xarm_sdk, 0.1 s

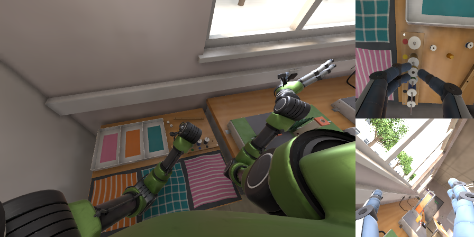R 463 -636 487, 49 -79 36, -68 -10 72, 126, tips 0 -75 146, 12 74 147, -12 74 147. L 397 -107 124, 0 0 -100, 100 0 0, 11, tips 0 14 144, 12 -15 147, -12 -14 146. Base. Head -10 55. Camera 104 -15 791, 56 -10 -82, -17 -98 0
right.set_servo_cartesian([463.3, -636.2, 486.6, 63.5, -36.2, 48.4])
right.set_gripper_position(850)
right.move_thumb(0.0, -74.9, 145.6)
right.move_index(11.5, 73.7, 146.7)
right.move_middle(-11.5, 73.7, 146.7)
left.set_servo_cartesian([397.0, -107.3, 123.9, -179.9, 0.1, 90.1])
left.set_gripper_position(77)
left.move_thumb(0.0, 14.0, 144.3)
left.move_index(11.5, -14.7, 146.5)
left.move_middle(-11.5, -14.4, 145.7)
base.move(0.0, 0.0, 0.0)
head.move(-10.0, 55.0)

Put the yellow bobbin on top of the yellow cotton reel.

right.set_servo_cartesian([463.0, -636.3, 486.7, 63.4, -36.2, 48.4])
right.move_thumb(0.0, -74.8, 145.6)
right.move_index(11.5, 73.6, 146.8)
right.move_middle(-11.5, 73.6, 146.8)
left.set_servo_cartesian([395.9, -108.0, 122.3, -179.9, 0.1, 90.1])
left.set_gripper_position(0)
left.move_thumb(0.0, 10.4, 143.1)
left.move_index(11.5, -9.2, 144.4)
left.move_middle(-11.5, -10.7, 144.6)
base.move(0.0, -0.1, 0.0)
